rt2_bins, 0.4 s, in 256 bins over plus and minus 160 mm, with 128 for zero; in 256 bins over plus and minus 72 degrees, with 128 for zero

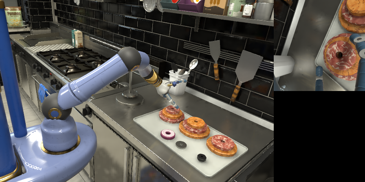R 734 -32 126, 69 -30 -66, -66 12 -74, 140, tips 0 -112 126, 67 39 147, -39 22 146. Base. Camera -184 -760 673, 59 69 -41, 78 -63 6

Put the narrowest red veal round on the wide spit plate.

0 127 127 102 128 128 128 3 128 128 128 128 128 128 128 128 128 128 128 128
